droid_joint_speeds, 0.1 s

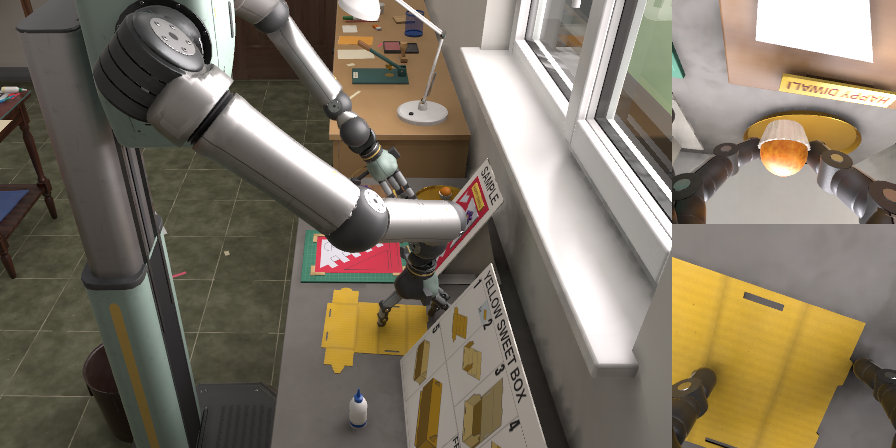R joints 49 8 -84 53 -62 -22 109, 472 -16 21, -9 12 -99, 96 28 -6, 102, tips 0 -60 145, 23 103 129, 0 59 146, -23 103 129. L joints 30 64 -81 91 -1 -30 0, 511 414 73, 59 5 -81, -8 100 0, 28, tips 0 24 145, 23 -83 142, 0 -22 146, -23 -89 140. Torso joints 881. Base. Camera 294 -985 963, 2 81 -58, 100 -3 -1

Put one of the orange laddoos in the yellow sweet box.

[-0.06, 0.09, 0.01, 0.23, 0.00, -0.11, 0.11, 0.21, 0.000, 0.000, 0.000, 0.000, 0.000, 0.000, 0.000, 0.000, 0.000, 0.000, 0.000, 0.000, -0.26, 0.17, -0.18, 0.48, 0.46, -0.07, -0.47, 0.89, 0.000, 0.000, 0.000, 0.000, 0.000, 0.000, 0.000, 0.000, 0.000, 0.000, 0.000, 0.000, 0.000, 0.000, 0.000, 0.00]
